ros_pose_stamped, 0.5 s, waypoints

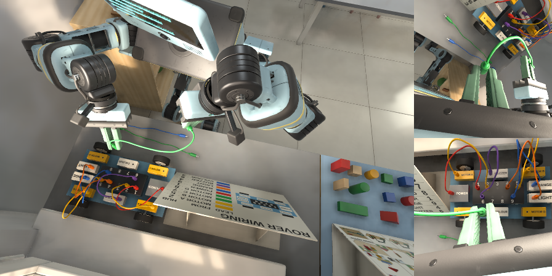R 583 -43 983, 47 18 -87, 33 -94 -1, 12. L 495 152 1097, 8 -40 -91, 61 -71 36, 12. Base. Camera 713 252 1565, -38 -9 -92, -34 94 5
right_pose: {position: {x: 0.5834, y: -0.0433, z: 0.9830}, orientation: {x: -0.953, y: -0.159, z: -0.255, w: 0.050}}
right_gripper: {position: 0.0118}
left_pose: {position: {x: 0.4952, y: 0.1517, z: 1.0970}, orientation: {x: 0.924, y: 0.322, z: -0.029, w: 0.206}}
left_gripper: {position: 0.0115}
base: {forward: 0.0000, left: 0.0000, turn_left: 0.000}

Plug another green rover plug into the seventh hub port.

right_pose: {position: {x: 0.6249, y: -0.0464, z: 0.8634}, orientation: {x: -0.955, y: -0.147, z: -0.254, w: 0.046}}
right_gripper: {position: 0.0003}
left_pose: {position: {x: 0.5215, y: 0.1616, z: 0.9511}, orientation: {x: 0.971, y: 0.159, z: 0.123, w: 0.131}}
left_gripper: {position: 0.0000}
base: {forward: 0.0000, left: 0.0001, turn_left: 0.000}
